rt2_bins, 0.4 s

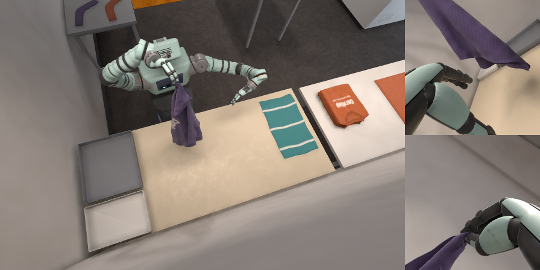R 495 -48 844, 90 21 -38, 37 8 93, 0, tips 11 43 101, 20 47 105, 5 45 104. L 423 344 341, 13 -41 -90, -34 84 -43, 81, tips 13 10 103, 18 -89 104, 3 -90 105. Base. Camera 911 -134 1430, -30 16 -94, 39 92 3

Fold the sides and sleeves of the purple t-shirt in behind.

0 127 127 163 133 102 131 255 128 128 128 128 128 128 128 128 128 125 127 133 120 122 115 0 128 128 128 128 128 128 128 128 128 128 128 128
